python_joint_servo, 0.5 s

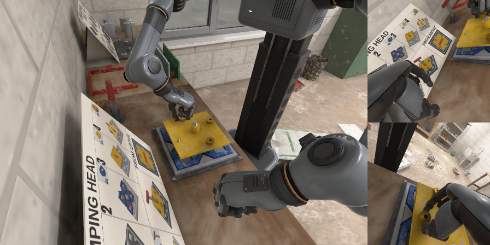R joints 78 25 -105 45 -36 75 59, 539 -5 862, 0 -1 -100, -75 66 -1, 9, tips 15 28 123, 25 64 125, 6 43 68, -13 40 60. L joints 69 57 -101 42 -21 52 95, 687 326 914, 0 0 -100, -57 82 0, 24, tips 17 -19 124, 26 -74 125, 6 -44 75, -13 -41 66. Torso joints 696. Camera 906 402 1324, -51 -55 -66, -75 66 2
right.servo_j([1.354, 0.429, -1.828, 0.791, -0.627, 1.312, 1.036])
right.gripper.move(0.009)
right.move_thumb(0.015, 0.028, 0.123)
right.move_index(0.025, 0.064, 0.125)
right.move_middle(0.006, 0.043, 0.068)
right.move_ring(-0.013, 0.040, 0.060)
left.servo_j([1.213, 0.999, -1.757, 0.742, -0.371, 0.909, 1.651])
left.gripper.move(0.024)
left.move_thumb(0.017, -0.019, 0.124)
left.move_index(0.026, -0.074, 0.125)
left.move_middle(0.006, -0.044, 0.075)
left.move_ring(-0.013, -0.041, 0.066)
torso.move(0.696)

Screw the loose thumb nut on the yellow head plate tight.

right.servo_j([1.397, 0.793, -1.919, 1.412, -0.651, 0.439, 1.943])
right.gripper.move(0.000)
right.move_thumb(0.021, 0.045, 0.118)
right.move_index(0.024, 0.048, 0.119)
right.move_middle(0.006, 0.045, 0.064)
right.move_ring(-0.013, 0.042, 0.056)
left.servo_j([1.210, 0.995, -1.756, 0.736, -0.369, 0.911, 1.647])
torso.move(0.697)
